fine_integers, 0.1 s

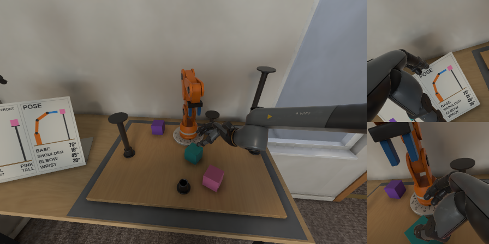R 601 -64 107, 9 77 -63, 99 -11 1, 51, tips 17 13 123, 27 81 125, 6 81 125, -13 41 67. L 505 542 364, 4 -17 -99, -96 -26 0, 96, tips 17 13 122, 29 -106 123, 6 -107 125, -13 -40 67. Base. Head 1 36. Camera 137 1 529, 81 1 -59, 1 -100 0
60132,-6355,10745,-17988,-16229,-8640,5150,1712,1274,12330,2665,8092,12481,560,8056,12452,-1315,4068,6657,50453,54250,36444,24064,-18393,2073,9600,1681,1293,12185,2906,-10600,12348,560,-10692,12459,-1308,-3999,6700,0,0,0,110,6329

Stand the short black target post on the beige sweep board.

63238,-10340,10143,-18341,-15443,-9199,5104,1724,1282,12332,2652,8081,12482,560,7995,12446,-1317,4068,6668,50501,54296,36389,24062,-18389,2065,9600,1684,1263,12196,2906,-10598,12349,560,-10690,12459,-1290,-4023,6715,-1,0,4,124,6325
